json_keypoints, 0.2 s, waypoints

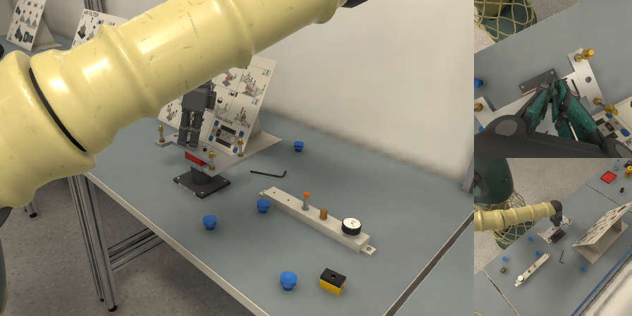R 671 -81 127, -10 18 -98, 85 52 0, 8. Camera -61 -647 576, 76 44 -48, 50 -87 -1
{"arm": {"points": [683.4, -102.8, 244.6, 658.7, -88.5, 127.2, 683.0, -73.7, 127.3]}}

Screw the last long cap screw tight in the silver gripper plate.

{"arm": {"points": [679.7, -103.9, 244.3, 666.2, -80.6, 127.0, 685.9, -77.7, 127.0]}}
